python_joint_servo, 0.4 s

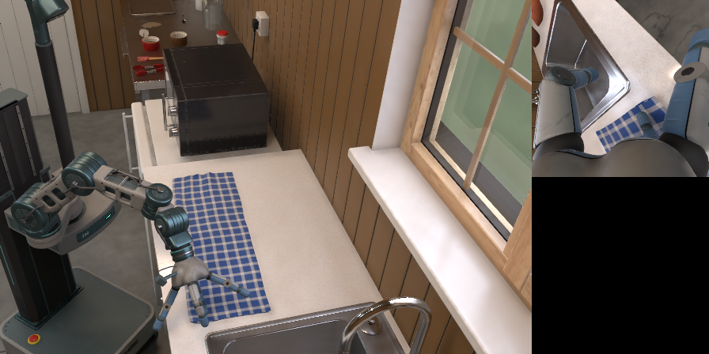R joints 59 -71 39 70 30 32 -145, 764 -161 58, 59 -31 -75, -46 63 -63, 99, tips 0 -59 157, 124 0 138, 0 59 157, -124 0 138. Torso joints 531. Camera 1322 -915 1250, -37 70 -61, 87 50 5
arm.servo_j([1.024, -1.235, 0.687, 1.228, 0.525, 0.558, -2.533])
arm.gripper.move(0.099)
arm.move_thumb(0.000, -0.059, 0.157)
arm.move_index(0.124, 0.000, 0.138)
arm.move_middle(0.000, 0.059, 0.157)
arm.move_ring(-0.124, 0.000, 0.138)
torso.move(0.531)

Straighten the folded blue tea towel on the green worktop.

arm.servo_j([0.954, -1.169, 0.726, 1.163, 0.536, 0.577, -2.546])
arm.move_middle(0.000, 0.059, 0.158)
arm.move_ring(-0.123, 0.000, 0.138)
